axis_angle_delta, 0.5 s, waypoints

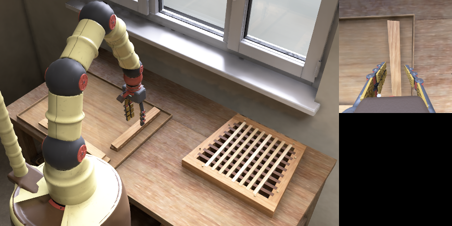R 539 156 81, 0 -1 -100, -2 -100 1, 57. Base. Camera -485 -761 1388, 59 43 -68, 58 -81 0

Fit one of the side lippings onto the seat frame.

position: 0.0 -0.1 -4.0; rotation: 0.97 -0.25 -0.06 0.4
base: 0.0 0.0 0.0
